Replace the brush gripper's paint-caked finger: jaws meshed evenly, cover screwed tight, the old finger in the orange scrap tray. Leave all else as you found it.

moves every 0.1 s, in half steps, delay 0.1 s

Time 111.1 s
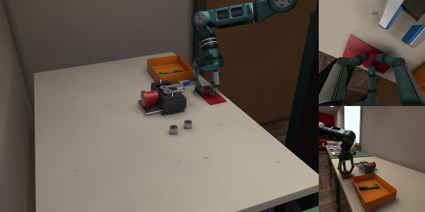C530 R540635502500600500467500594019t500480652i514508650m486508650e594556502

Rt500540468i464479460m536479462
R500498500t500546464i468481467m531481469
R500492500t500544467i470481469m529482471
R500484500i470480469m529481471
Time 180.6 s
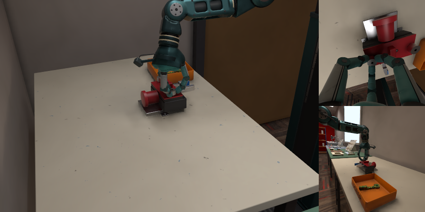C530 R505620472511599513559483579018t500483651i514508651m485509651e574549492

R501498502503566501500
hold
R502498499503504501500
hold
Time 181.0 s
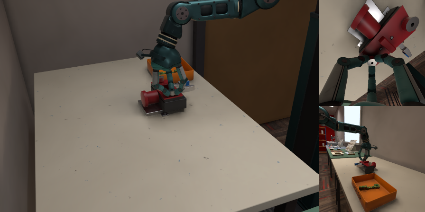C530 R505620472515599508585483550018t500483651i514508651m485509651e575550491

hold
Rt500521489i472485480m528484480
R502498499502498499500t500507497i490494495m510494495
R502498499500492500500t500499500i500500501m500500501
R502498499500482500500t500499500i501500500m499501500
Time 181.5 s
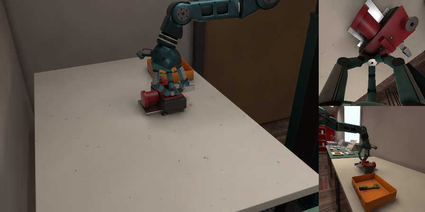C530 R505620472515599509585483551019t500482651i515509652m484509651e575550491

R502498499501450497500t500499499i501500499m499501499
R502498499501416497500t500498499i501501499m498501499
R502498499500398500500t500495500i505503499m495503500
R502500499498394501500t500488501i510506500m491505501
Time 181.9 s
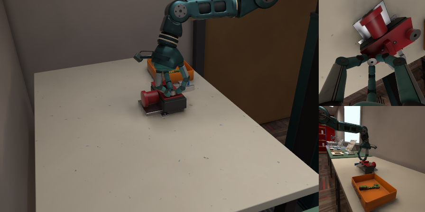C530 R506619472510598515555482582025t500479651i518510652m482510651e573549491

R502500499498394501500t500490501
R503498501500394500500t500494501i506503501
R501498502500396500500
R501500502499396498500m499501500
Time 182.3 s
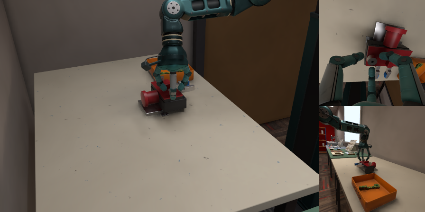C530 R506619472496598517481482597045t500469652i527515652m474515652e568546491

R501500502499396498500
R500500500500394500500
R500500500500394500500
R501500502502394499500
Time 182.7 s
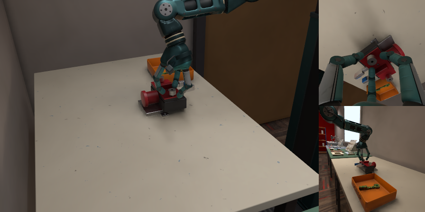C530 R506619472485598510419482556046t500469652i527516652m473515652e562543489

R501500502502396499500
R500498500500396500500
R500500500500396500500
R500500500500396500500
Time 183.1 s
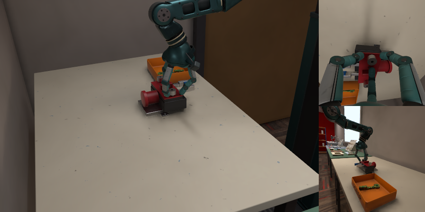C530 R506619472482598497403482484046t500469652i527516652m473515652e560541487

R498500501502394499500
R499500503502394499500
R498500501500396500500
R500500500500396500500
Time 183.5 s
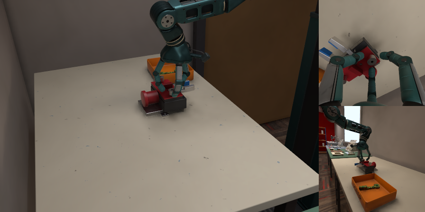C530 R506619473490598486441482421046t500469652i527516652m473515652e563542485

R498498501500394500500
R500500500501394502500
R499500498501396502500
R499500498500396500500
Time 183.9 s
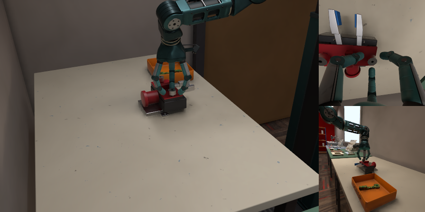C530 R506619473502598482514482403046t500469652i527516652m473515652e569546486

R497500499500396500500
R498500501501396502500
R500502500501394502500
R499502498501402502500
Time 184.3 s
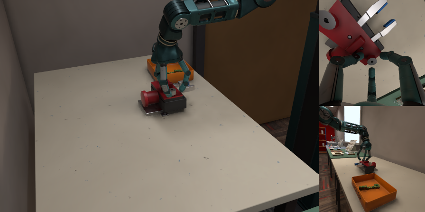C530 R505619472514598489577482439046t500469652i527516652m473515652e573549488

R500502500500438500500
R500502500
R500502500498498501500
hold
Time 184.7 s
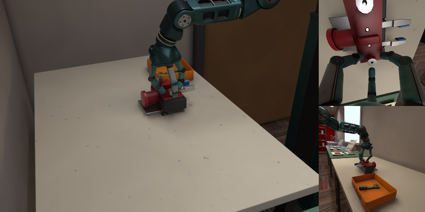C530 R505619472517598495594483472045t500469652i527516652m473515652e575549489

R502502499500500500500
Rt500502500i498499500m502499500
Rt500508500i493496500m507496500
R503502501500502500500t500511500i490494500m510494500
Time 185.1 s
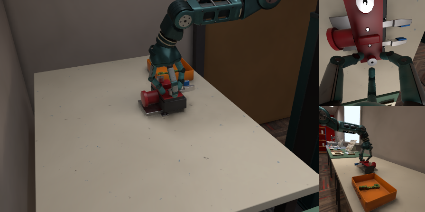C530 R505620472516599495594483472044t500470652i526515652m474515652e575549489

R501500502500506500500t500511500i490494500m510494500
R500500500500516500500t500511496i485492494m514492494
R500500500499548498500t500525486i469482478m531482478
R503500501499582498500t500535475i460477461m541477461
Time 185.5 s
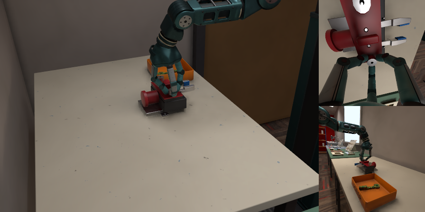C530 R506620472516598492588482457019t500482651i515509651m485509651e574549488

R503498501500598500500i461478463
R503496501500600500500t500536474i460477459m541476458
R503496501500600500500t500537472i458476455m543475454
R503496501500600500500t500537471i458475454m543475452
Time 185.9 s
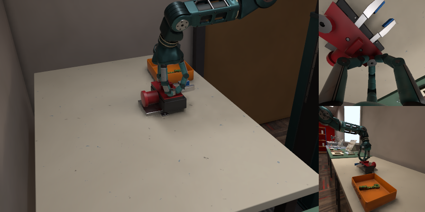C530 R506620472508598484546482413017t500483650i514508650m485509651e570547486

R502496499502600499500
R502496499499600498500
R502496499499600498500
R502496499500600500500
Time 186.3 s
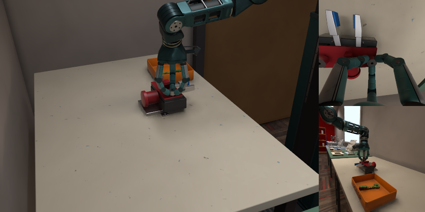C530 R506620472495598483475483405017t500484650i514508650m485509651e564543485

R502496499500600500500
R502496499498600501500
R501496497498600501500
R501496497498600501500
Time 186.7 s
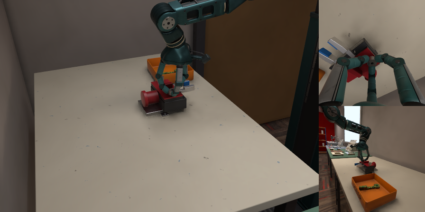C530 R506620472484598492413482454017t500484650i514508650m485509651e561541486

R501496497500600500500
R501496497499594498500
R502496499497560499500
R502496499498522501500
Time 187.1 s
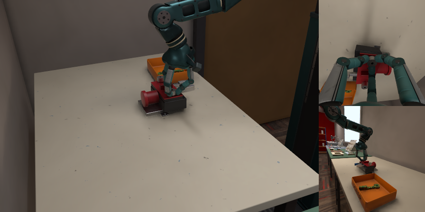C530 R506620472483599502402483511017t500484650i514508650m485509651e560541487

hold
hold
R500496500501546502500
R499496498501592502500t500536472i457475453m544474451
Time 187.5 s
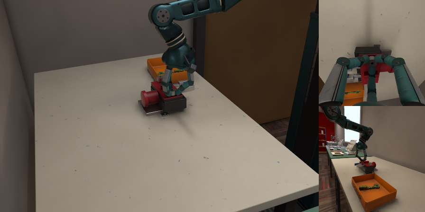C530 R506620472483599503403483517017t500484650i514508650m485509651e560541488

R499496498500610500500
R499496498498604501500
R500496500498568501500
R502496499
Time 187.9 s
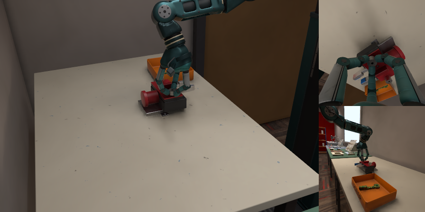C530 R506620472490599514440483578017t500484650i514508650m485509651e564544490

hold
hold
R500496500501546502500
R500496500503592501500
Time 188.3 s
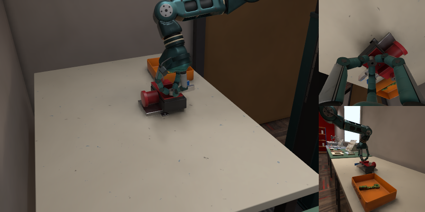C530 R506620472491599514446483583017t500484650i514508650m485509651e565545491

R498496501500612500500
R498496501500606500500
R500496500499570503500
R502496499501530502500
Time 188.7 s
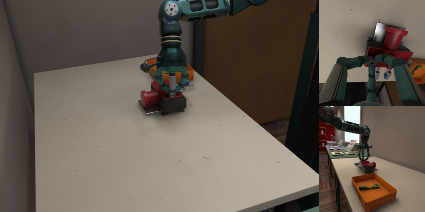C530 R505620472504598517515482597017t500484650i515508650m485509651e570548492

hold
Rt500533475i455475452
Rt500525483i462479467m537478466
Rt500509496i484491492m515491492
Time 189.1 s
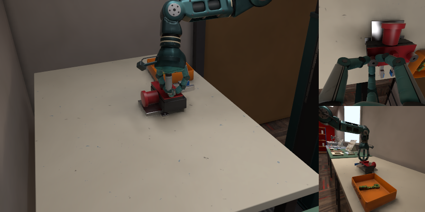C530 R506620471504598517520483596017t500487648i516509651m485509651e571548491

Rt500499500i499500500m500500501
Rt500499500i501500500m499500500
Rt500499499m499501499
Rt500499499i501500499m499501499
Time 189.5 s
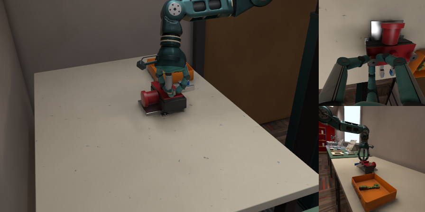C530 R506620471504598517521483596022t500483650i518511652m483510652e571548491

R500498504t500495500i504503500m494503500
R501492502t500484502i512507500m488507501
R501482502t500476502i515509501m485508501
R501466502498504501500t500483502i511506501
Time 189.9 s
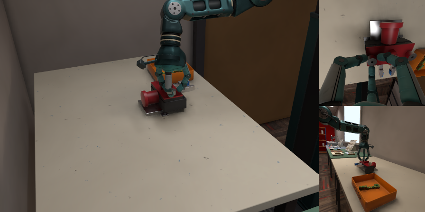C530 R506619472504598517521483596040t500473651i525514652m476514652e571548492

R500448506494510502500t500493501
R504434522490520502500i502501500
R507426540486526503500
R511426558483530506500
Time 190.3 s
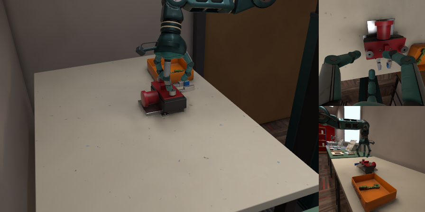C530 R506607475504599511532488594061t500461652i533519653m467519652e576550495

R513434568485530506500
R511452556489524504500
R505470536493514503500
R502486516498508501500
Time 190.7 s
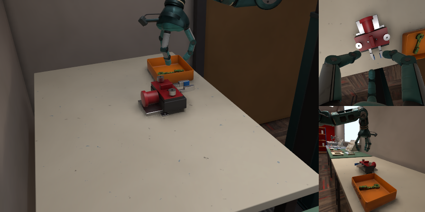C530 R508594487500600500549500587061t500461652i533519652m467519652e581552500

R500496504
hold
hold
hold
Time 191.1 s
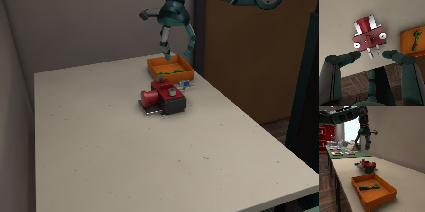C530 R508593488500600500551500586061t500461652i533519652m467519652e581552500

hold
hold
hold
hold
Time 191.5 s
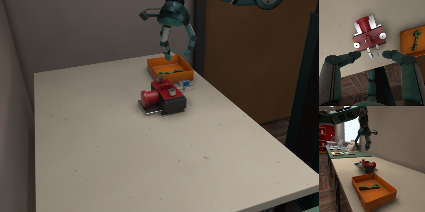C530 R508593488500600500551500586061t500461652i533519652m467519652e581552500

hold
hold
hold
hold
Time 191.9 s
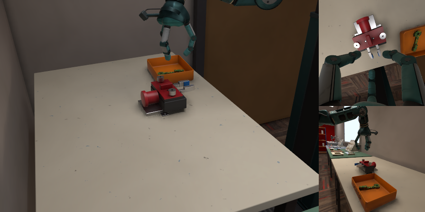C530 R508593488500600500551500586061t500461652i533519652m467519652e581552500

hold
hold
hold
hold
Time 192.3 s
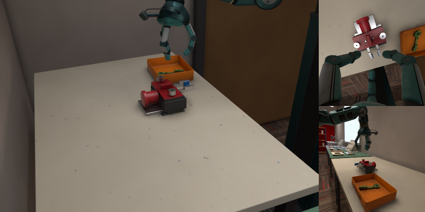C530 R508593488500600500551500586061t500461652i533519652m467519652e581552500

done
